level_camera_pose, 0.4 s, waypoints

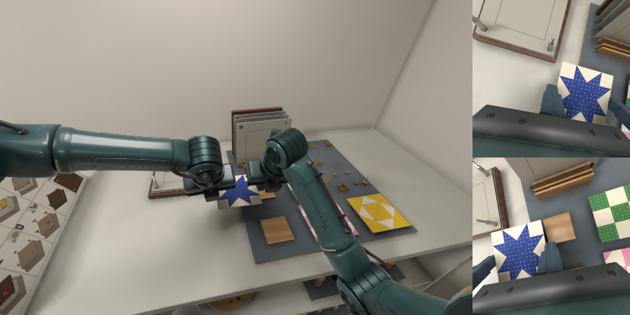R 67 414 405, -13 90 40, 98 7 16, 0. L -62 416 382, -2 91 42, 98 -6 19, 0. Base. Head -12 38. Camera 494, 0 61 79, 100 0 0
R517604351487590540598507516000 L484604345498591542598494519000 B500500500 E500500

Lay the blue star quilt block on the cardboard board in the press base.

R512602354485590540598509517000 L482602348500590543598492517000
